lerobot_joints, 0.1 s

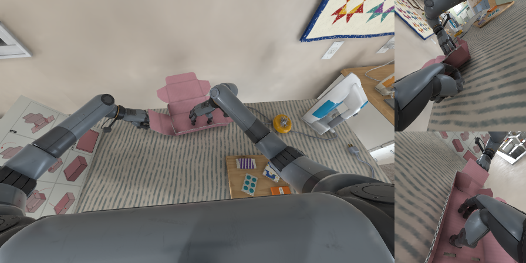R joints 27 20 -29 85 61 -76 -55, 548 -62 924, 1 0 -100, 6 100 0, 58, tips 17 11 123, 27 88 124, 6 83 124, -16 84 121. L joints 25 54 -36 88 101 -59 -69, 535 225 925, 3 -14 -99, -18 97 -14, 0, tips 36 -77 94, 29 -110 120, 6 -40 64, -13 -37 59. Torso joints 813. Base. Head -5 59. Camera 112 -4 1552, 51 -4 -86, -8 -100 0
{"right_j1.pos": 26.9, "right_j2.pos": 20.4, "right_j3.pos": -28.7, "right_j4.pos": 85.0, "right_j5.pos": 60.5, "right_j6.pos": -76.0, "right_j7.pos": -55.0, "right_grip.pos": 61, "right_thumb_x.pos": 16.7, "right_thumb_y.pos": 10.5, "right_thumb_z.pos": 123.5, "right_index_x.pos": 27.3, "right_index_y.pos": 88.1, "right_index_z.pos": 124.4, "right_middle_x.pos": 5.6, "right_middle_y.pos": 82.7, "right_middle_z.pos": 123.9, "right_ring_x.pos": -15.9, "right_ring_y.pos": 84.4, "right_ring_z.pos": 121.0, "left_j1.pos": 25.1, "left_j2.pos": 53.7, "left_j3.pos": -36.4, "left_j4.pos": 87.8, "left_j5.pos": 100.5, "left_j6.pos": -59.1, "left_j7.pos": -68.7, "left_grip.pos": 0, "left_thumb_x.pos": 35.7, "left_thumb_y.pos": -77.3, "left_thumb_z.pos": 94.0, "left_index_x.pos": 29.5, "left_index_y.pos": -109.6, "left_index_z.pos": 120.3, "left_middle_x.pos": 5.6, "left_middle_y.pos": -40.4, "left_middle_z.pos": 64.5, "left_ring_x.pos": -13.0, "left_ring_y.pos": -37.2, "left_ring_z.pos": 59.2, "t1.pos": 812.9, "forward.pos": 0.0, "left.pos": 0.0, "turn_left.pos": 0.0, "pan.pos": -4.5, "tilt.pos": 59.2}

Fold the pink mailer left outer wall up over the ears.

{"right_j1.pos": 27.0, "right_j2.pos": 20.0, "right_j3.pos": -29.2, "right_j4.pos": 82.4, "right_j5.pos": 60.3, "right_j6.pos": -74.7, "right_j7.pos": -56.3, "right_grip.pos": 45, "right_thumb_x.pos": 16.8, "right_thumb_y.pos": 12.5, "right_thumb_z.pos": 123.5, "right_index_x.pos": 27.3, "right_index_y.pos": 84.2, "right_index_z.pos": 124.4, "right_middle_x.pos": 5.6, "right_middle_y.pos": 83.4, "right_middle_z.pos": 124.0, "right_ring_x.pos": -16.4, "right_ring_y.pos": 84.2, "right_ring_z.pos": 121.0, "left_j1.pos": 26.0, "left_j2.pos": 53.9, "left_j3.pos": -36.2, "left_j4.pos": 88.3, "left_j5.pos": 100.5, "left_j6.pos": -59.7, "left_j7.pos": -67.3, "left_grip.pos": 0, "left_thumb_x.pos": 35.4, "left_thumb_y.pos": -77.5, "left_thumb_z.pos": 94.6, "left_index_x.pos": 29.5, "left_index_y.pos": -110.3, "left_index_z.pos": 120.2, "left_middle_x.pos": 5.6, "left_middle_y.pos": -40.4, "left_middle_z.pos": 64.4, "left_ring_x.pos": -12.8, "left_ring_y.pos": -37.2, "left_ring_z.pos": 59.4, "t1.pos": 812.0, "forward.pos": 0.0, "left.pos": 0.0, "turn_left.pos": 0.0, "pan.pos": -4.4, "tilt.pos": 59.0}
